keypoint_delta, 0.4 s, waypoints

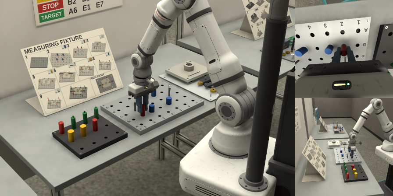R -24 894 1540, 0 100 -1, -75 0 -66, 19. Camera 949, 0 48 88, 100 0 0

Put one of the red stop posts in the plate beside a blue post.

R501502500509501510487500490
